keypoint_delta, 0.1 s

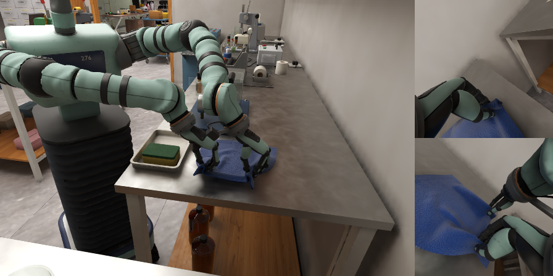R 4 387 556, 1 100 4, 93 0 -36, 3, tips 13 32 103, 18 47 105, 4 48 105. L 124 387 529, -1 100 -3, -97 0 23, 2, tips 12 -27 105, 17 -42 106, 3 -42 105. Camera 427, 1 48 88, 100 -3 0

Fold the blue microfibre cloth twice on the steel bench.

R499495500506500497498500500t500506498i500495498m500497499 L500495500505500498496500500t501484495i500509497m500503498
